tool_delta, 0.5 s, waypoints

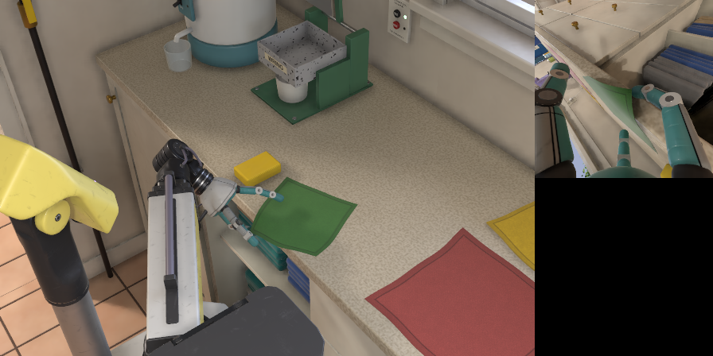R -99 1219 1171, 73 61 -30, 5 40 92, 112, tips 0 -87 145, 18 11 147, -73 42 146. Camera 2114, -4 67 74, 100 6 0

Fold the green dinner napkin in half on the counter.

R479488481500500500499t500500500i500500500m501500500
